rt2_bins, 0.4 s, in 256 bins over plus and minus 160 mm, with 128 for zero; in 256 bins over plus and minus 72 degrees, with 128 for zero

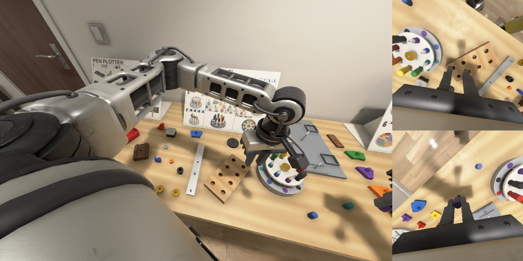R 475 -246 915, 0 0 -100, -5 100 0, 16. L 387 55 911, 1 0 -100, -68 73 -1, 24. Base. Head 40 45. Camera 102 52 1269, 54 45 -71, 64 -77 0

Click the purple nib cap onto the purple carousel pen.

0 117 200 129 128 128 128 255 94 184 128 128 128 128 198 128 128 128 128 128
